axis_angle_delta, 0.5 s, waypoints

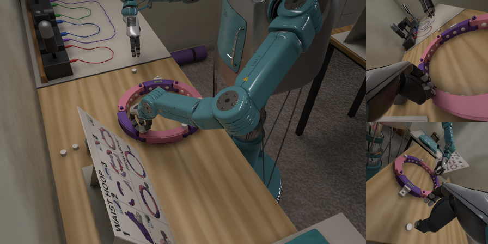R 411 -300 126, 0 -1 -100, 17 98 -1, 53, tips 15 13 125, 21 80 125, 4 81 126. L 463 92 54, -3 0 -100, -50 87 1, 8, tips 17 -35 123, 22 -53 124, 4 -61 125. Base. Camera 555 922 897, -20 -68 -70, -96 27 0

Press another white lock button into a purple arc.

right position: 0.0 0.0 0.0; gripper: 5.2; thumb: 0.0 0.0 0.0; index: 0.0 0.0 0.0; middle: 0.0 0.0 0.0
left position: -0.2 0.0 0.3; rotation: 0.11 0.99 -0.11 0.2; gripper: 0.0; thumb: 0.0 -1.4 -0.4; index: -0.2 0.5 -0.2; middle: 0.0 1.0 -0.3
base: 0.0 0.0 0.0
